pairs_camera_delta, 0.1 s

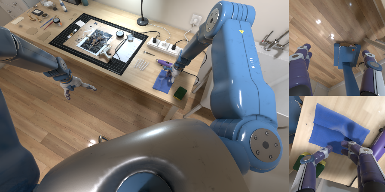R 183 -130 891, -16 35 92, -2 -94 35, 21, tips 0 -19 146, 12 18 147, -12 18 146. L -363 -19 703, 0 42 91, 95 -28 13, 126, tips 0 75 145, 12 -74 147, -12 -74 147. Camera 1584, 1 -42 -91

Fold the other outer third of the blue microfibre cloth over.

R: position x=+9 y=+4 z=-1 rotation rx=-5.0 ry=+13.0 rz=+23.4 grip=+1 thumb thumb_x=+0 thumb_y=+0 thumb_z=+0 index index_x=+0 index_y=+1 index_z=-1 middle middle_x=+0 middle_y=+0 middle_z=+0 | L: position x=+0 y=+0 z=+0 rotation rx=+0.1 ry=+0.0 rz=+0.0
